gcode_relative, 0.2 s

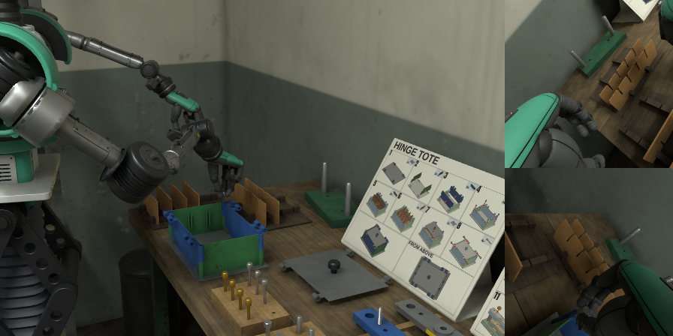R 464 185 109, 4 1 -100, 74 67 3, 4, tips 15 35 124, 24 55 125, 6 54 125, -10 43 55, -22 42 51. L 404 444 202, 0 0 -100, -97 22 0, 31, tips 15 -24 124, 23 -70 125, 6 -70 125, -10 -40 66, -21 -39 59. Base. Camera 208 -1320 664, 21 93 -31, 98 -22 0

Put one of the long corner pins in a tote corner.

T1 G91 G1 X0.3 Y0.4 Z-8.7 A0.0 B0.0 C0.0 S0.0
T1 M100 (thumb) -0.7 -4.0 0.9
T1 M100 (index) 1.4 3.3 1.4
T2 G91 G1 X0.0 Y0.0 Z0.0 A0.0 B0.0 C0.0 S30.6
